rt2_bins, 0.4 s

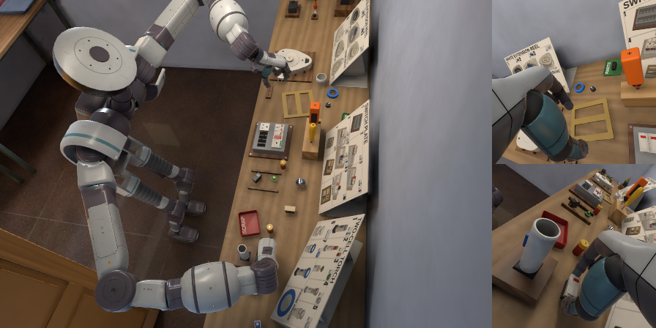R 700 -378 47, 0 1 -100, -3 100 1, 22, tips 22 28 153, 23 87 154, 9 54 85. L 636 348 255, 0 0 -100, -85 -53 0, 41, tips 21 -16 153, 21 -101 154, 9 -54 92. Base. Camera 845 -699 1335, -21 48 -85, 97 20 -13

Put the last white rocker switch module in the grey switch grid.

0 129 128 151 128 128 128 240 128 128 128 128 128 128 128 128 124 128 128 128 128 128 128 166 128 128 128 128 128 128 128 128 128 128 128 128
